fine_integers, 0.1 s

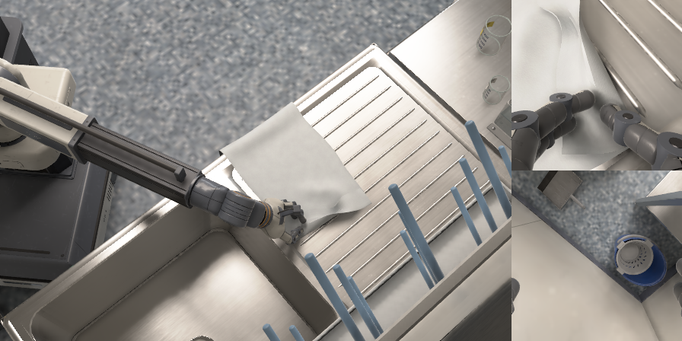R 629 23 1023, 0 0 -100, 0 100 0, 126, tips 0 -75 146, 12 74 147, -12 74 147. L 264 937 916, -19 56 -80, 98 16 -12, 11, tips 0 11 146, 12 -10 147, -12 -25 147. Camera 808 888 2418, -41 -4 -91, -9 100 0
62913,2267,102281,-2,-31403,18,12610,0,-7488,14559,1152,7362,14675,-1151,7362,14675,26370,93710,91588,-16953,-19141,-4198,1130,0,1112,14567,1152,-971,14691,-1151,-2486,14716

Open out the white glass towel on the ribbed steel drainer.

62919,2284,102284,-1,-31408,9,12610,0,-7487,14560,1152,7360,14675,-1151,7360,14675,26689,93750,91337,-16966,-19183,-4242,289,0,579,14534,1151,-366,14692,-1152,-2231,14643
